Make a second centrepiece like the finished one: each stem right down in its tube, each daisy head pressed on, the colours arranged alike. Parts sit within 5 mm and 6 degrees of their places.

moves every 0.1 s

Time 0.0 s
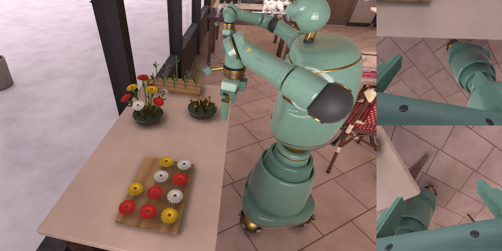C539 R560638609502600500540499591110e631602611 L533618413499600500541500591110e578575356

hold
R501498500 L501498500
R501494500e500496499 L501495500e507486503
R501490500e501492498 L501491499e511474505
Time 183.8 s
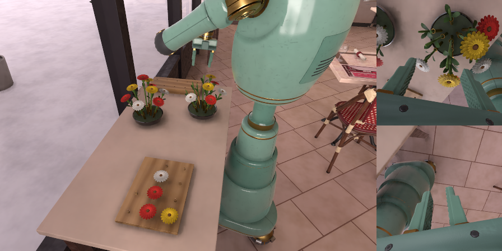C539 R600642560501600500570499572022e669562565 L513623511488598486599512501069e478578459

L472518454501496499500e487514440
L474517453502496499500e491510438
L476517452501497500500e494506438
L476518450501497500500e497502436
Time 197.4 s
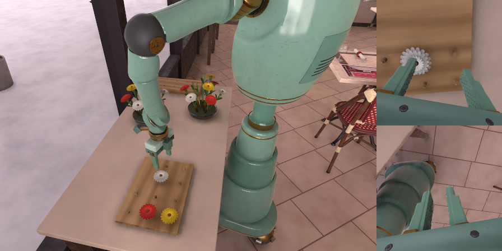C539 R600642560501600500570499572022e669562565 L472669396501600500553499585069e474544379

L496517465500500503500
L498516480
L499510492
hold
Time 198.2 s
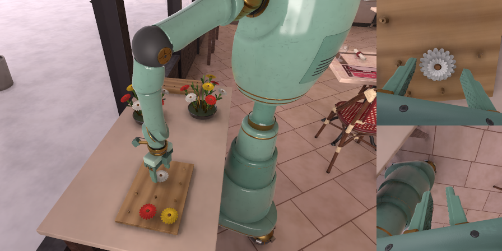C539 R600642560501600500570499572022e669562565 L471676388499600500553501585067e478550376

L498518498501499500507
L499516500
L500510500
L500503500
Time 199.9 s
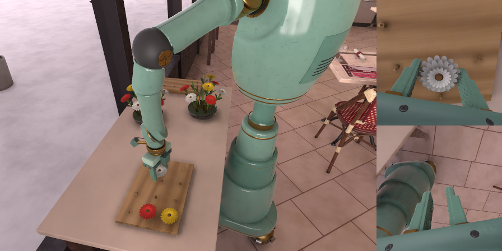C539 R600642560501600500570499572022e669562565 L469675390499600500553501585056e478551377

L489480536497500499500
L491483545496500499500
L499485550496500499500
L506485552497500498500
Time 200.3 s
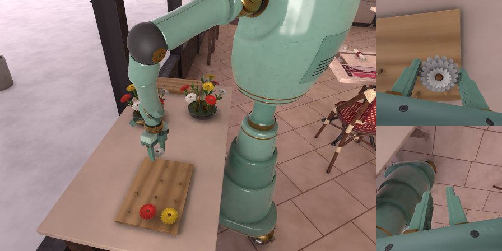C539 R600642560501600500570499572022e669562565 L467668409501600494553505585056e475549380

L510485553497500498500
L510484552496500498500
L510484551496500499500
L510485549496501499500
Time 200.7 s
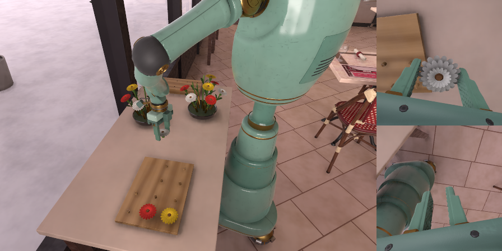C539 R600642560501600500570499572022e669562565 L471662431503599489553508585056e476558382

L510485551496501499500
L510485552496500499500
L510485551496500499500
L510486550496500499500
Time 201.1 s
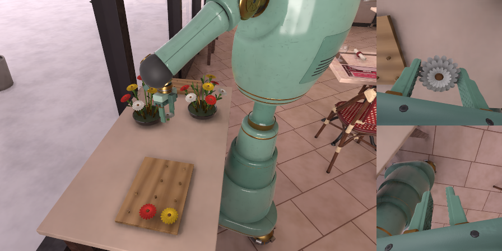C539 R600642560501600500570499572022e669562565 L476655452504599484553512584056e477572392

L511486552496500498500
L513486553496500498500
L515485553496500499500
L516484552496500499500
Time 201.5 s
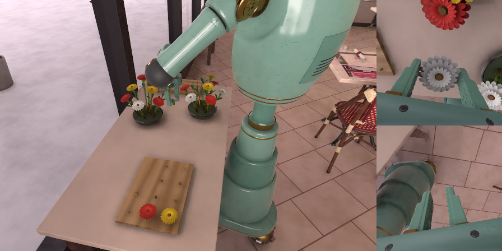C539 R600642560501600500570499572022e669562565 L481650474506597478553515583056e476583412

L515485551497500499500
L515487550497500499500e503509555
L515487549497500499500e505505555
L517486549496501498500e506499556
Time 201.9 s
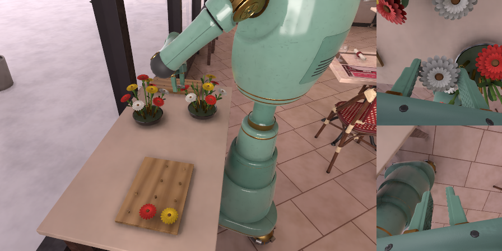C539 R600642560501600500570499572022e669562565 L487644495508596473554519582056e477587434

L518484549496501499500e508493556
L519484548497500499500e511491555
L521483548497499499500e514488554
L523484547497500499500e518486554
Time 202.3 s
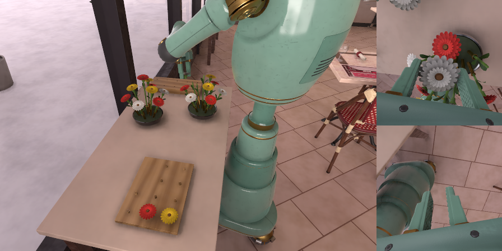C539 R600642560501600500570499572022e669562565 L496637516510594467554523581056e481583458

L527485545497500499500e524486551
L530491540497500499500e529489546
L528504532498500499500
L522519524498500499500
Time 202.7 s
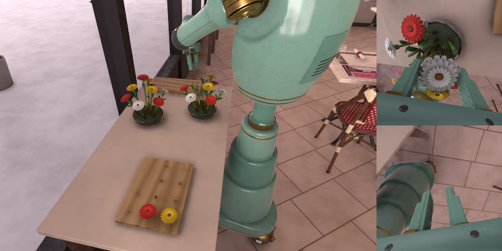C539 R600642560501600500570499572022e669562565 L507636531512592462555526580056e493578478

L512534510498500499500
L504543499498500499500
L500539493
L501528493
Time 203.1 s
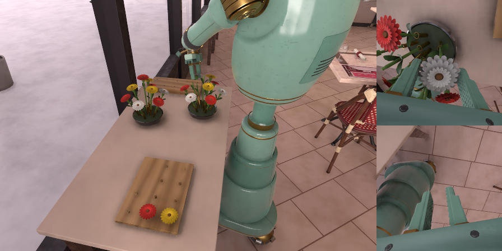C539 R600642560501600500570499572022e669562565 L509651532513590459555528579056e505580484

L501515496
hold
L499501499
hold
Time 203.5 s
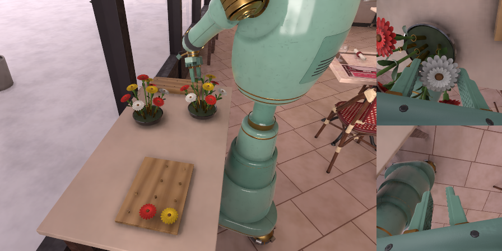C539 R600642560501600500570499572022e669562565 L509654531513591460555527579056e506581484

hold
hold
L500501499
L500502499
L501504499
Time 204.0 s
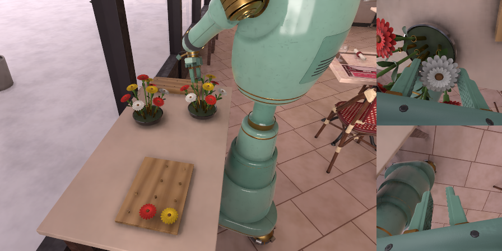C539 R600642560501600500570499572022e669562565 L509655531513591460555527579056e506581484

L501505498
L501505497
L500505497
L500505497
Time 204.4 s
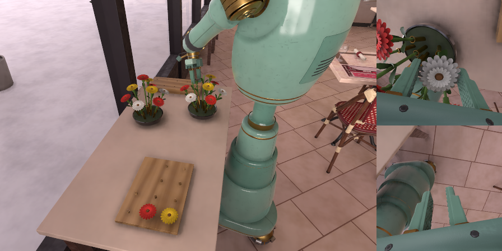C539 R600642560501600500570499572022e669562565 L510656530513591460555527579056e507582483

L501506496
L501507496
L501507496
L501506497
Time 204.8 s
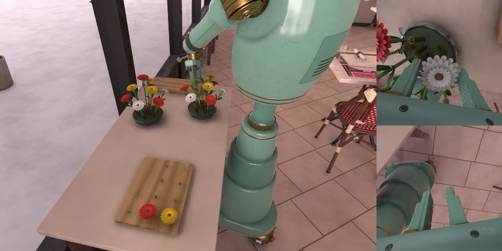C539 R600642560501600500570499572022e669562565 L510658530513591460555527579056e507582483

hold
hold
hold
hold
Le505506498
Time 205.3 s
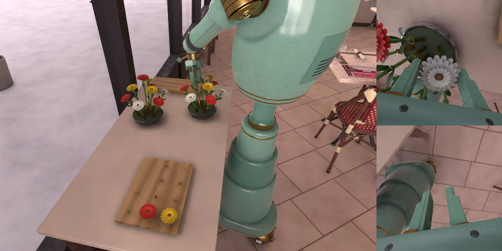C539 R600642560501600500570499572022e669562565 L510658530513591460555527579056e507582484

L501505496500500500514
L501504496500500500513
L500502497
L500497501
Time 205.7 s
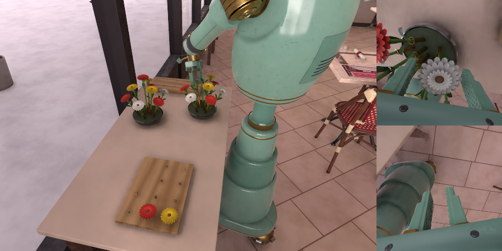C539 R600642560501600500570499572022e669562565 L510658529513591460555527579069e508584483

L500497502
L500497502
L499497501
L498490503
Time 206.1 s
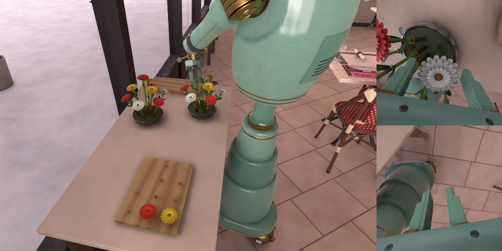C539 R600642560501600500570499572022e669562565 L510657530513591460555527579069e508583483

L497481506
L497467509
L497455508501501500500
L495448504502502500500
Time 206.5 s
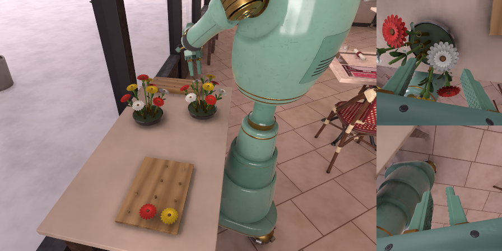C539 R600642560501600499570499572022e669562565 L509642533512591461556526579069e504581482

L493449498503503501500e465484491
L481460488e458481485
L467473477501502500500
L458489470502502499500
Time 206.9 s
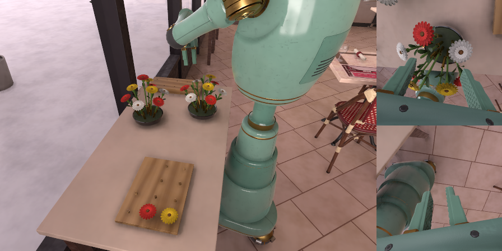C539 R600642560501600499570499572022e669562565 L499627528509593465558523578069e488576476

L455500466502502499500
L459509461502502500500e478510457
L466514458502503500500e484514454
L471515453502503501500e487515449
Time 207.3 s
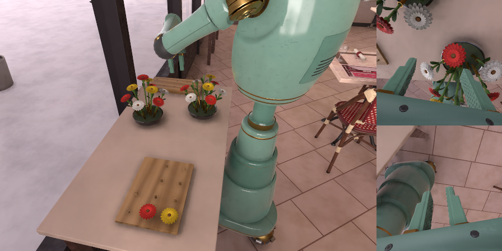C539 R600642560501600500570499572022e669562565 L483631511509595469561520577069e478579458

L474515450502502501500
L476513449503502501500
L478513448503502500500
L483512447503502500500e500506444
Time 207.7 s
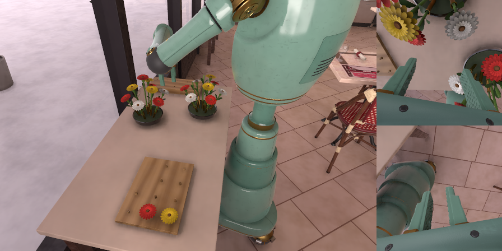C539 R600642560501600499570499572022e669562565 L473637490507596473563517576069e474583435

L488512446502503500500e504504444
L490513447502503501500
L488514447502502501500
L487514447503502500500
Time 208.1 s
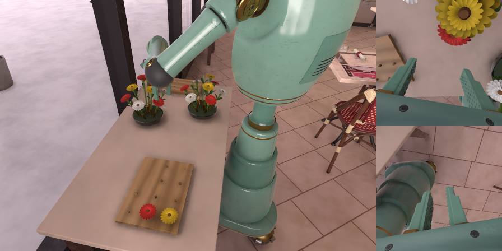C539 R600642560501600499570499572022e669562565 L468642468505597477566514574069e476583412

L486514446503502500500e509485448
L489515443503502501500e510480449
L491514442503502501500e508472451
L493513443503503501500e506466456
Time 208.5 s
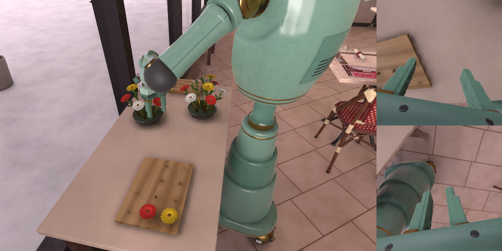C539 R600642560501600499570499572022e669562565 L464648444504598481568511572069e480574390

L493513445502503500500e504464464
L493513446502502500500e502461471
L492512445503502500500e500457476
L493511445503503501500e501461481
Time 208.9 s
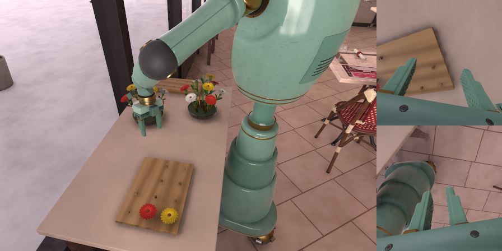C539 R600642560501600500570499572022e669562565 L460654422503599485571508570069e481558377

L495512446503503501500e508474482
L495513446503502500500e526495475
L495512443503502500500e545514469
L497512441503502501500e555525471
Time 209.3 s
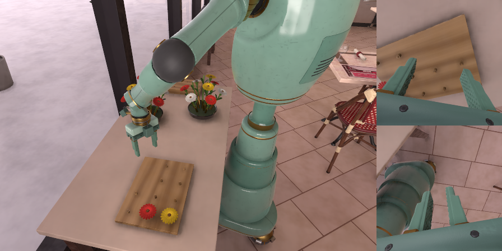C539 R600642560501600499570499572022e669562565 L458658399502600490574505568069e490554367

L499514441502502501500e557530479
L502515443502502501500e554532488
L505516445502502501500e549534496
L509515445503502501500e544531501
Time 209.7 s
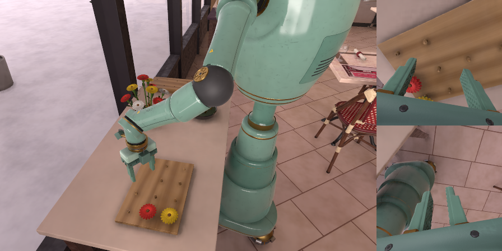C539 R600642560501600500570499572022e669562565 L458664375500600494576504565069e512566361

L513514447503502500500e533522503
L522513451503503500500e530514502
L532512458503503500500e534513502
L540511465502502500500e536509501
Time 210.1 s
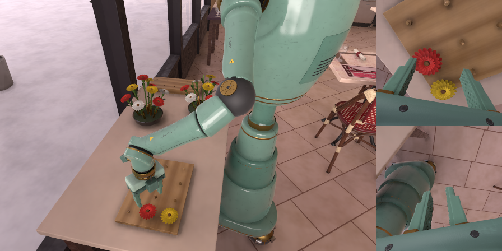C539 R600642560501600500570499572022e669562565 L468669355500600499578501562069e526573361

L543511471502501501500e537511504
L535512478501501501500e529511506
L524514486e516510507
L512510493e505506504
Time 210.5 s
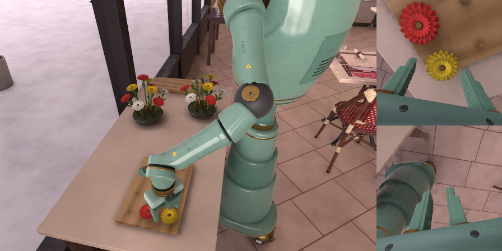C539 R600642560501600500570499572022e669562565 L481674347499600500579501561069e537577363

hold
hold
hold
hold
hold
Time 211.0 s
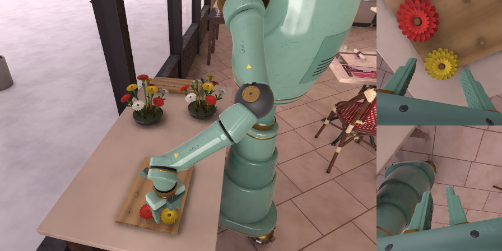C539 R600642560501600500570499572022e669562565 L481674346499600500579501562069e538578364

L500508500
L501516500501500500497
L501518500501500500507
L501515500500500500514
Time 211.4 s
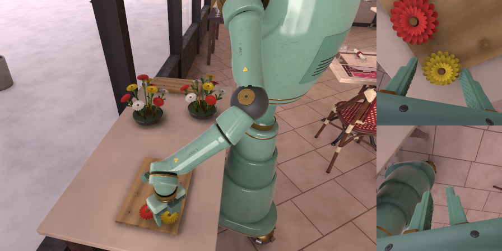C539 R600642560501600500570499572022e669562565 L481679346499600501579500562066e535581366

L501509500
L500503500499500500486
hold
L500500500500500500483
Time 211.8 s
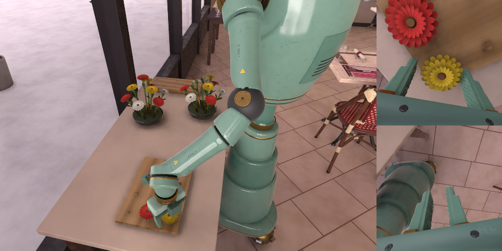C539 R600642560501600500570499572022e669562565 L481681346499600500579500562066e534582367

hold
hold
hold
hold
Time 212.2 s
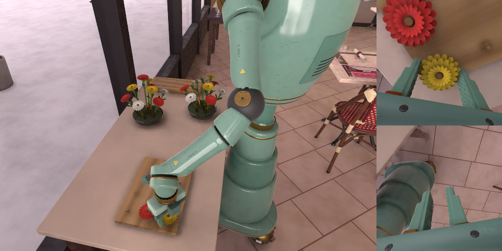C539 R600642560501600500570499572022e669562565 L481681346499600501579500561056e534582367

L500500500500500500490
hold
hold
L501492501
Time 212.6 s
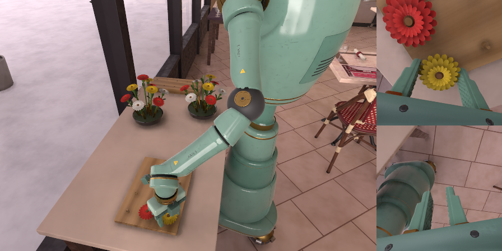C539 R600642560501600500570499572022e669562565 L481681347499600501579500561056e534582367

L501484503
L503478512500500499500
L504478524e520493496
L504481539500500498500e522500502
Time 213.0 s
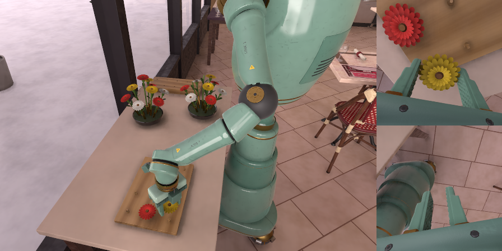C539 R600642560501600500570499572022e669562565 L483673353500600500579500562056e540578364

L505485549500500498500e519505506
L508486554500500498500e520510511
L510485555500500497500e518510511
L509485555e511508508
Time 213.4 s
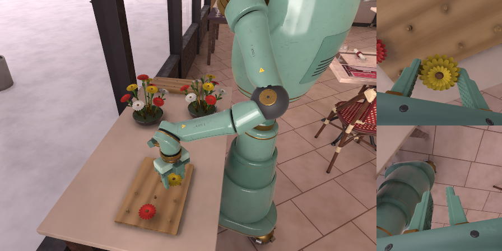C539 R600642560501600500570499572022e669562565 L486666375503600499579498561056e549581367

L507486554500500497500e503506506
L505487555500500497500e497508506
L505488555500500497500e493510507
L506489554500500497500e491512508
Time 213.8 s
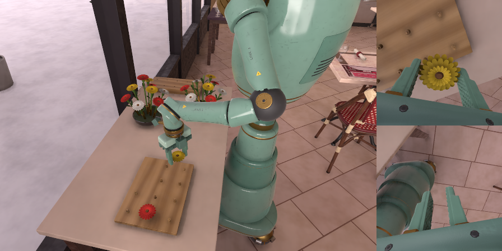C539 R600642560501600500570499572022e669562565 L489661398506600498579496562056e549584370

L508489554500500497500e490514511
L508490553500500497500e488516513
L508490553e485518515
L506490553500500497500e477516513
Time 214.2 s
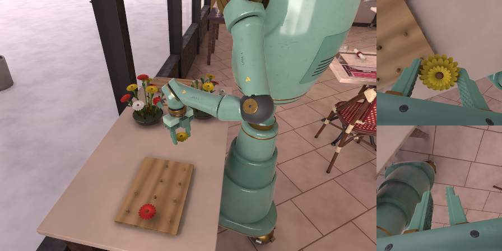C539 R600642560501600500570499572022e669562565 L492657420509600498578494562056e544590375

L506489554500500497500e472517515
L506488553500500497500e472519521
L507487554500500497500e475521527
L507487556500500497500e474521533
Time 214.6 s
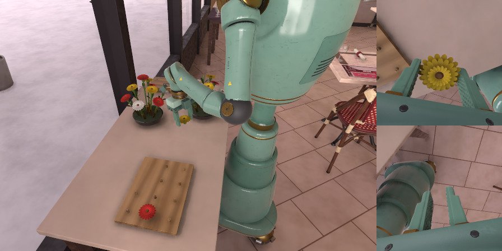C539 R600642560501600500570499572022e669562565 L495652442513599497578492562056e533598384

L507487557e473520538
L506486555500500498500e469516538
L505485554500500497500e454507533
L503484554500500497500e439497530
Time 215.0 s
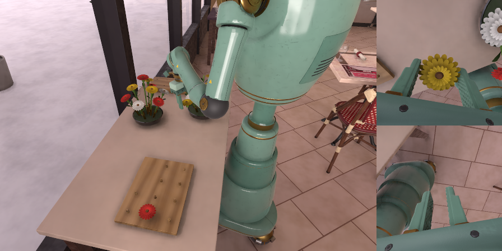C539 R600642560501600500570499572022e669562565 L497646465515599496578490562056e519605399

L503484555500500497500e435491534
L504486554501500496500e448491542
L505487553
L507486553501499497500e473494550
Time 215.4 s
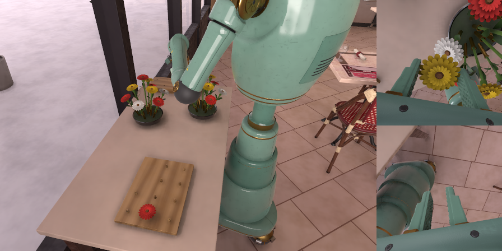C539 R600642560501600500570499572022e669562565 L499640488519598496578488561056e498602416

L509486553500499497500e479492552
L508488550e490494550
L507492546501500498500e501497545
L507502532501500498500e509502531
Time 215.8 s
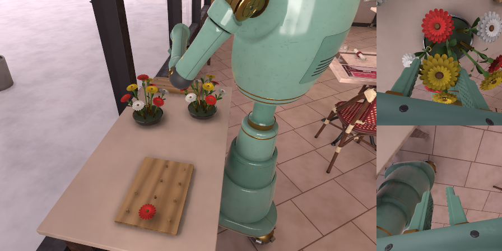C539 R600642560501600500570499572022e669562565 L501637508521598495578486562056e492599437

L506511518e514506516
L505510507
L502504501
hold
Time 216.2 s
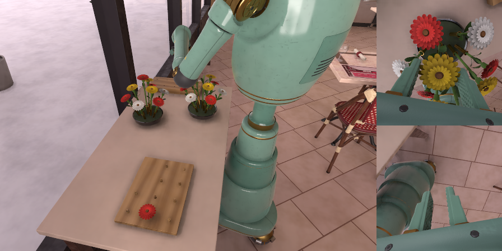C539 R600642560501600500570499572022e669562565 L503640510522597496577485562056e496601441

hold
L500501500
L500502501
L501504501
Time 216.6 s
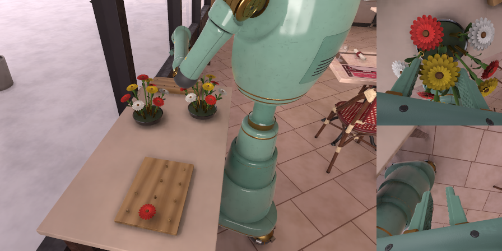C539 R600642560501600500570499572022e669562565 L503640511522597496577485562056e496601441

L501505501
L502505500
L501505500
L502506500
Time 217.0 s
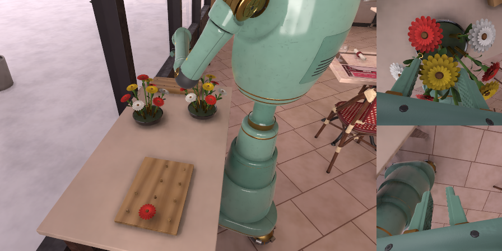C539 R600642560501600500570499572022e669562565 L503642511522597496577485562056e497601441

L502507500
L502508499
L501508499
L501507499
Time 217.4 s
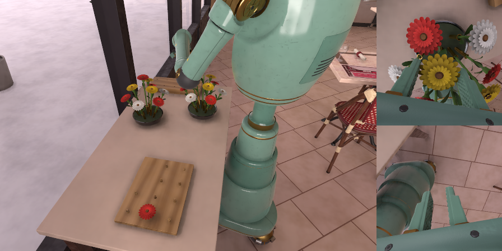C539 R600642560501600500570499572022e669562565 L503644511522597496577485562056e498602441

hold
hold
L501505499499500500515
L501503498499500500513
L501500499
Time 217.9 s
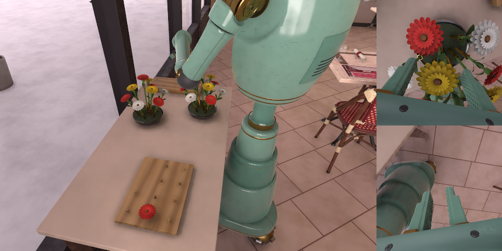C539 R600642560501600499570499572022e669562565 L504645511522597495577485562069e499602441

L500497500
L500497500
L499496500
L497489500e496498501
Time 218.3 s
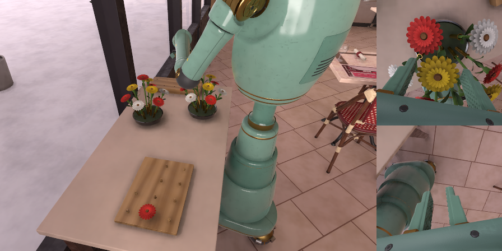C539 R600642560501600500570499572022e669562565 L503644511522597495577485562069e498602441

L495480500
L495472500
L494471496501501501500e470481497
L493482482501502501500
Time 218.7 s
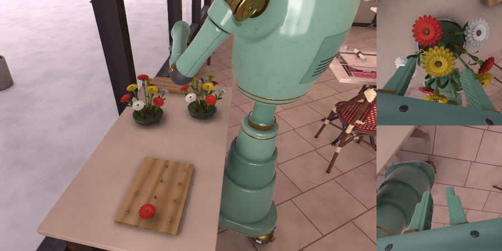C539 R600642560501600500570499572022e669562565 L501634511521598496578486561069e490597441

L492496466500502501500
L491506452500503501500
L489510445501504501500e502501445
L488513444501504502500e508500442
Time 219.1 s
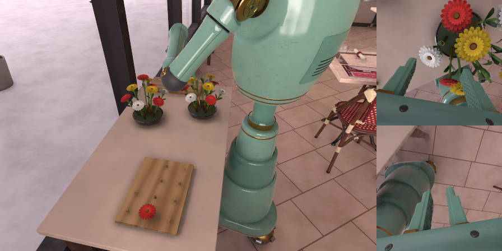C539 R600642560501600499570499572022e669562565 L497634493519598497581486558069e487596423

L487514445500503502500e512497443
L486515445500503502500e514494445
L487516444500503502500e518491446
L489517444500504503500e521488447
